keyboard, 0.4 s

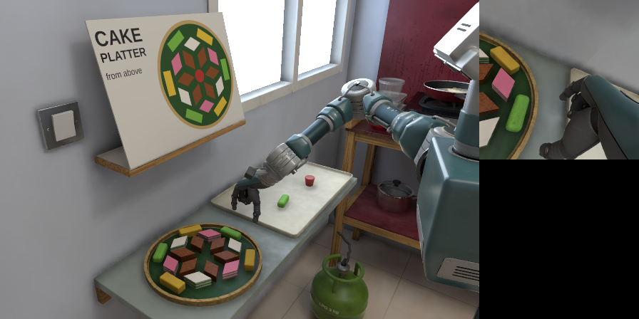R 19 600 926, -10 99 -12, -67 2 74, 52, tips 15 1 124, 15 93 126, 6 43 74, -10 41 66, -21 40 59. Base. Camera 666, 0 42 91, 100 -1 0

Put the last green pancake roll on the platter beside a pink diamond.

> d26 r2 w26 i1 e16 l2
